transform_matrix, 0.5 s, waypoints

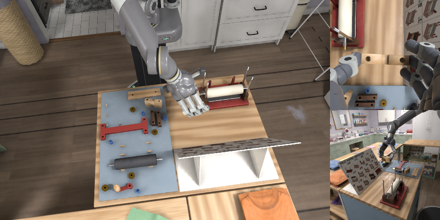R 601 162 237, 3 50 -86, 100 -4 1, 80, tips 0 -53 176, 30 43 178, 0 51 178, -30 43 178. Base. Camera 1158 -5 1055, -54 4 -84, 13 99 -4
matrix: 0.036 0.999 0.028 0.601 0.864 -0.045 0.502 0.162 0.503 0.006 -0.864 0.237; gripper: 0.080; thumb: 0.000 -0.053 0.176; index: 0.030 0.043 0.178; middle: 0.000 0.051 0.178; ring: -0.030 0.043 0.178
base: 0.000 0.000 0.000

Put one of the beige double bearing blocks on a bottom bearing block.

matrix: 0.018 1.000 0.015 0.510 0.860 -0.024 0.509 0.321 0.509 0.004 -0.860 0.275; gripper: 0.065; thumb: 0.000 -0.050 0.176; middle: 0.000 0.045 0.178
